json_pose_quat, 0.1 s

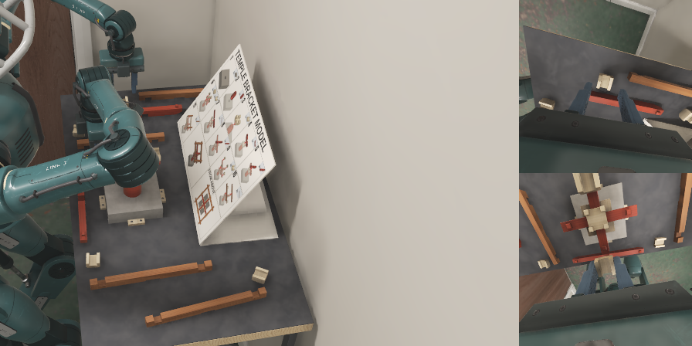R 282 -1 1018, 0 1 -100, 2 -100 -1, 30. L 371 342 903, 0 0 -100, 100 1 0, 48. Base. Camera 233 -1152 2200, 24 64 -73, 96 -24 11
{"right": {"position": [0.282, -0.001, 1.018], "rotation": [0.003, -1.000, -0.011, 0.001], "gripper": 0.030}, "left": {"position": [0.371, 0.342, 0.903], "rotation": [0.000, 0.705, 0.709, -0.001], "gripper": 0.048}, "base": [0.000, 0.000, 0.000]}

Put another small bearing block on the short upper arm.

{"right": {"position": [0.283, -0.002, 1.017], "rotation": [0.001, -1.000, -0.001, -0.002], "gripper": 0.024}}
